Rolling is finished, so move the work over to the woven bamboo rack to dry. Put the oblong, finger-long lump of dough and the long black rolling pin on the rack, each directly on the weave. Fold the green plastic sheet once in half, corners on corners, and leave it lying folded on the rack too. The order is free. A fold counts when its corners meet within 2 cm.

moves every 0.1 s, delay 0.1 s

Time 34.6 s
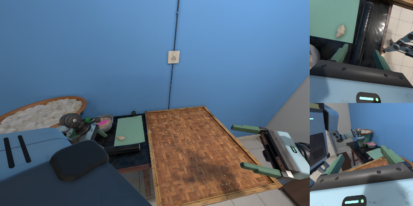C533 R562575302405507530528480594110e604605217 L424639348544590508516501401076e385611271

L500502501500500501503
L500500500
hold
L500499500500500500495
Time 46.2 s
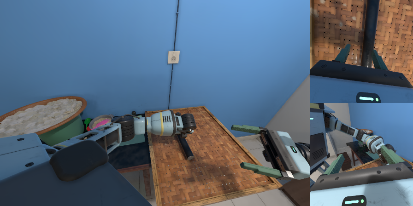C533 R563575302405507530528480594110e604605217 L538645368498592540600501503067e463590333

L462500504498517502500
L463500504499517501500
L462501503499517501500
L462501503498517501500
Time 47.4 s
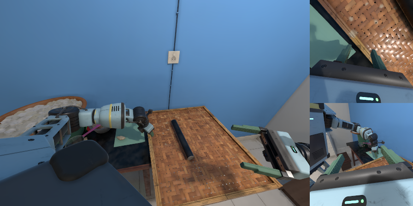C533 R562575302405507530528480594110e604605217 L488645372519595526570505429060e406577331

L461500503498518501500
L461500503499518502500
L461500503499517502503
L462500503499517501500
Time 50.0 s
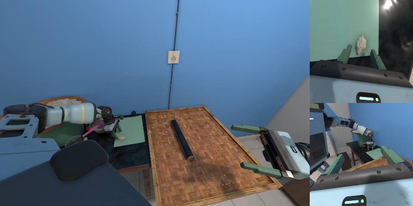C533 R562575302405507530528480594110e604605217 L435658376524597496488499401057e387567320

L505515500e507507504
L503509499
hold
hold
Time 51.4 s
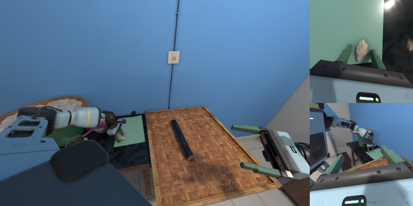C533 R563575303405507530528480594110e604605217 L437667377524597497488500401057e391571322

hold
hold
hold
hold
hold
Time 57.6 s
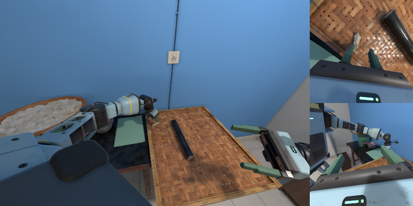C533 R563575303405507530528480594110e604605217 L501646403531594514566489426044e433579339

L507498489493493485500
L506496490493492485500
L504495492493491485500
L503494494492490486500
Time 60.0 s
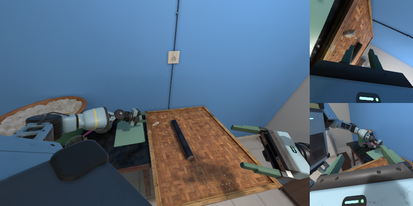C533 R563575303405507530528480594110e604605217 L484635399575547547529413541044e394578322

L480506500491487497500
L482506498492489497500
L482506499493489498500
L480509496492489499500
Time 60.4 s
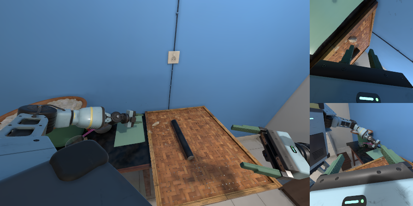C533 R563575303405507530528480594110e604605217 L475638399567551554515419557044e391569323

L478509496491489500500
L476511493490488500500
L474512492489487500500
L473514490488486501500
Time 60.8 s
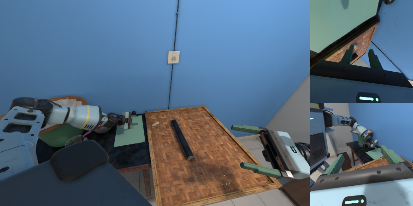C533 R563575303405507530528480594110e604605217 L466641397558557558503427568044e390562323

L473513490488486501500
L477512491490488500500e493496494
L483509493492491500500e494500494
L489506495495494500500
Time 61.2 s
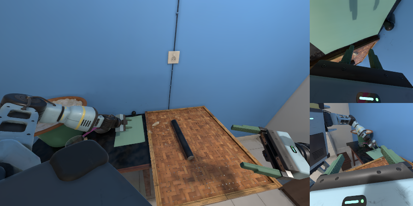C533 R563575302405507530528480594110e604605217 L455646393546567559488439579044e387558321

hold
hold
hold
L500502500
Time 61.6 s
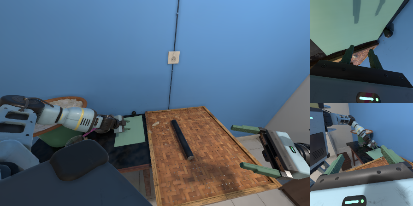C533 R563576303405507530528480594110e604605217 L452648392543569558484443580044e386559320

L500511500
L500519500
L500522500
L499521500
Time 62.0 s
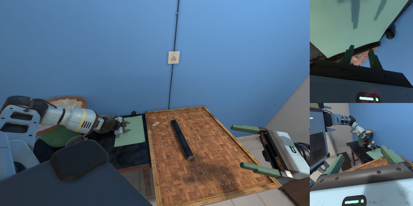C533 R563576303405507530528480594110e604605217 L452652392543570558484443581044e388561322

L499519500
L500516500
L501509500
L500503500
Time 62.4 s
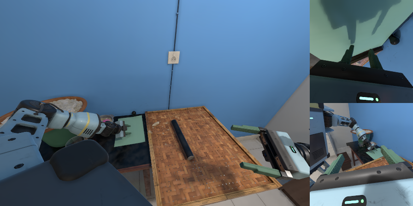C533 R563576303405507530528480594110e604605217 L452661392543570558484443581044e391566323

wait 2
L500501500
hold
L501502493
L502502482
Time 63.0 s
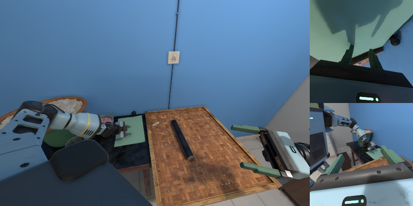C533 R563576303405507530528480594110e604605217 L452662392543570558484443581044e391567323

L503502471
L503502465
L504502463
L504502462
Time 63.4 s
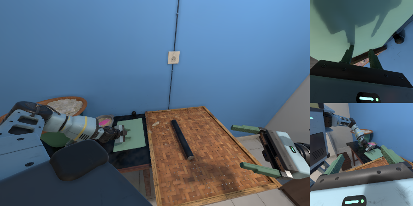C533 R563576303405507530528480594110e604605217 L453662381543570558484443581044e388565321

L504502462
L503502462
L504502462
L504502462
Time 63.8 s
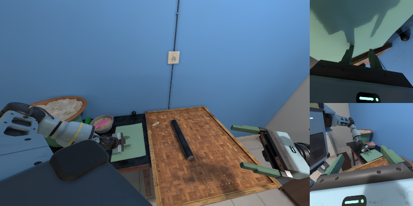C533 R563576303405507530528480594110e604605217 L455662365543570558484443581044e384564317

L504502462
L504502462
L503502465
L503502471
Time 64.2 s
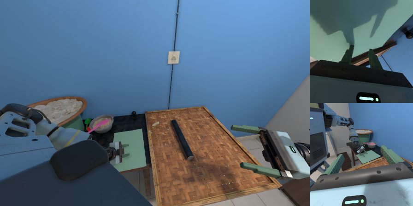C533 R563576303405507530528480594110e604605217 L457662348543570558484443581044e383565316

L502502481
hold
hold
L499502499
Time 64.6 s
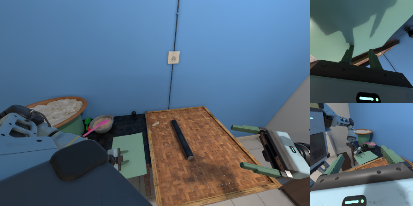C533 R563576303405507530528480594110e604605217 L458662340543570558484443581044e383566316

hold
L500496497
L501488491501500501500
L502485480505500501500
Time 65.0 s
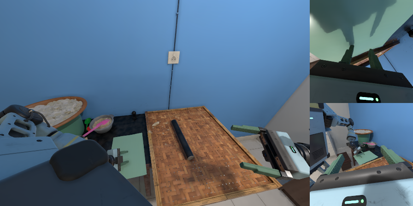C533 R563576303405507530528480594110e604605217 L458661338543570558484443581044e383566315

L504490467509501502500
L506495459513501503500
L506497457514500503500
L505500458514500503500
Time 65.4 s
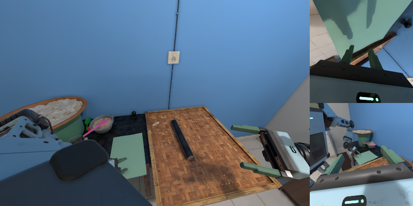C533 R563576303405507530528480594110e604605217 L460657324541562567487431571044e385571316

L505503460515501503500
L504510467512501502500
L503519478506500501500e515535489
L501523489e510524491
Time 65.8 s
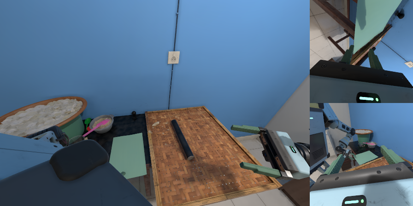C533 R563576303405507530528480594110e604605217 L462660308540550577490419558044e395591316

L500523496501500500500e508515495
L500517499
hold
L500502499
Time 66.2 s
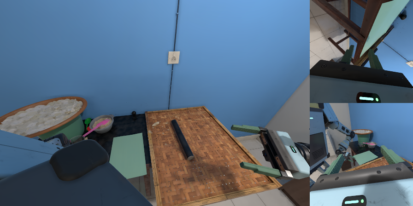C533 R563576303405507530528480594110e604605217 L462668306539548578490418556044e398599313

hold
hold
L499500508
L498499515
L498499518499499500500
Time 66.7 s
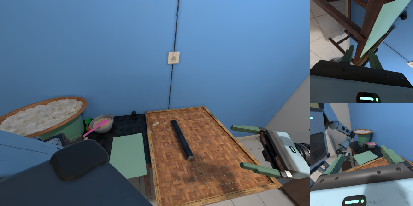C533 R563576303405507530528480594110e604605217 L462668307539549578490418556044e398599313

L498499518
L498499517500499500500
L498499514
L499500508
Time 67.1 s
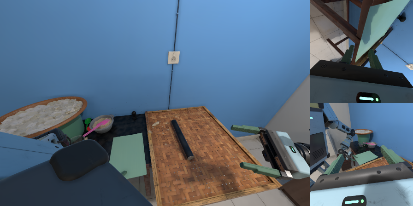C533 R563576303405507530528480594110e604605217 L461668315538549578489418557044e396594315

L499500503
hold
L500500500500500500460
L500500500500500500460
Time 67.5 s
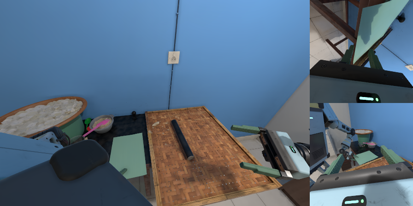C533 R563576303405507530528480594110e604605217 L461668317538549578489418556044e395592315

L500500500500500500464
hold
hold
hold
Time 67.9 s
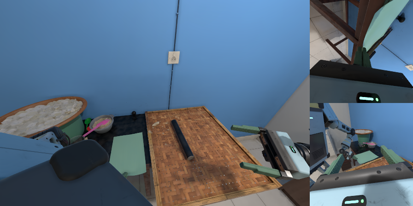C533 R563576303405507530528480594110e604605217 L461667317538549578489418556002e395592315

hold
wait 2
Le493501493
Le488502488
L500500499e488502487
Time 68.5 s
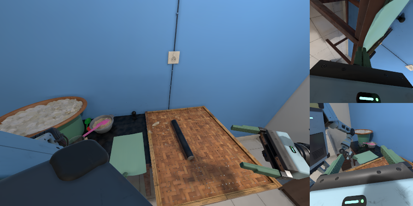C533 R563576303405507530528480594110e604605217 L461668317538549578489418557002e394593314

Le489502487
Le489501488
Le490501488
Le490501487
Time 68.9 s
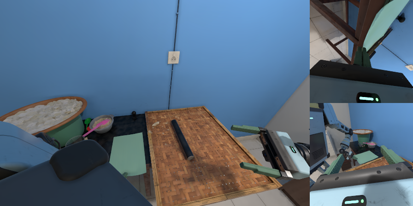C533 R563576303405507530528480594110e604605217 L461667317538549578489418557002e389593309

Le490501487
Le491502487
Le491502486
Le491502486
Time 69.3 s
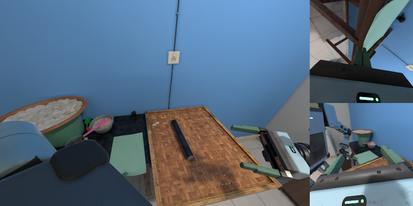C533 R563576303405507530528480594110e604605217 L461667317538549578489418556002e385594303

Le492502485
L501500500e492502485
Le492502484
Le492503483
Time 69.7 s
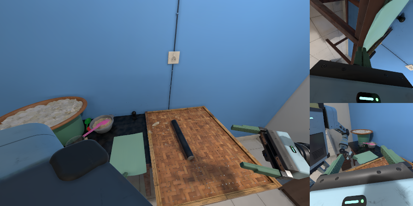C533 R563575303405507530528480594110e604605217 L461667317538549578489418556002e381595296

L500496504498502500500e491494491
L501489511496506500500e491479507
L502481519494510501500
L502474525491513502500
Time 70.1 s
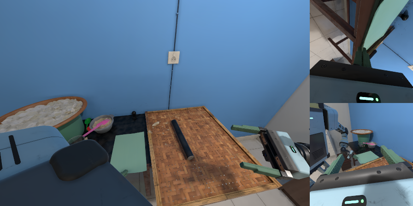C533 R563575303405507530528480594110e604605218 L461665319541551575491420559002e378591294

L502471528490515502500
L503470528490516502500
L503470528490515502500
L501470528490515502500
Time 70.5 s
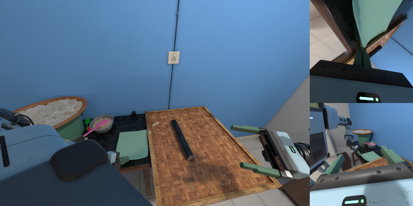C533 R563576303405507530528480594110e604605217 L462651333555563554510430571002e378565309

L502469528490516501500
L502469528489516501500
L501470527489515502500
L500470525490515502500
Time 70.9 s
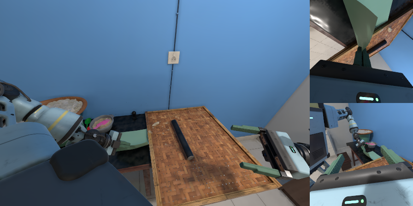C533 R563576303405507530528480594110e604605217 L462639344563570533527441576002e382539314

L501469523490516502500
L503470518490516503500
L505473512492516504500
L505478507494517505500
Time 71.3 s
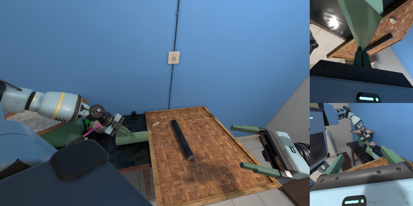C533 R563576303405507530528480594110e604605217 L463625354565576507546453575002e380537311

L503482504495517506500
L503484502496516506500
L503484502496515505500
L501485502496513505500e504571504
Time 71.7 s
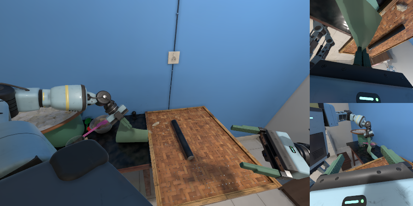C533 R563576303405507530528480594110e604605217 L464616356557581485568464564002e381545314

L500487502497511505500e514562508
L504484501497514506500
L505484499496516507500
L506482500496517507500
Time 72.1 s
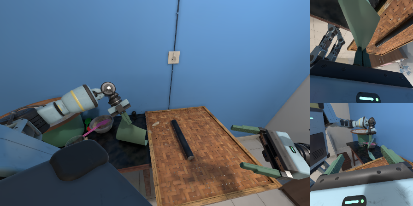C533 R563576303405507530528480594110e604605217 L465608357545584469583474549002e386570317

L507484500495518507500e536511524
L508486501495518506500e534499524
L509487502496517506500e531492522
L517488503497514505500e532490521
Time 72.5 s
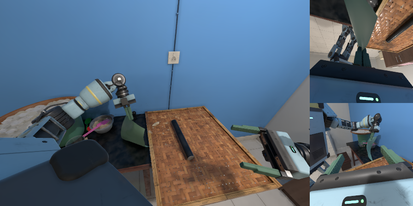C533 R563576303405507530528480594110e604605217 L468602358527584453595485527002e401576328

L531487506499508503500e535488520
L542492508499503502500e538487519
L549500509e539487517
L552506509e540486514
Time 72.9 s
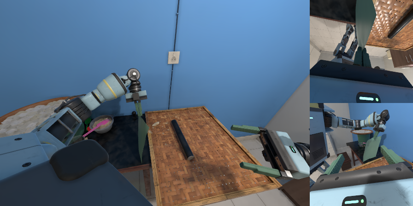C533 R563576303405507530528480594110e604605217 L482597361517584448598491517002e416571337

L551506509501500499500e540484511
L551507509e543487509
L552509509501500499500
L552509509501500498500
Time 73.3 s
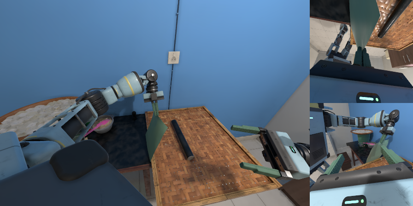C533 R563576303405507530528480594110e604604217 L505600365517584449598490517002e435564342

L552509509
L546510508501499498500
L539508507
L526505505501500498500
